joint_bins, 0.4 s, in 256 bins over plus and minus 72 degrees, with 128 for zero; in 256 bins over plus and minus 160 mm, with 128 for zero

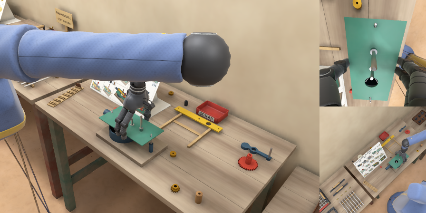R joints 102 55 -118 131 -66 -5 -25, 544 -259 102, -1 10 -99, -99 -14 0, 121, tips 0 -73 177, 15 71 178, -15 71 179. Torso joints 760. Base. Camera -59 -1086 889, 55 62 -56, 76 -65 4

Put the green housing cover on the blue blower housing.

126 128 127 127 129 126 127 178 128 128 128 128 128 128 128 128 128 130 128 128 128
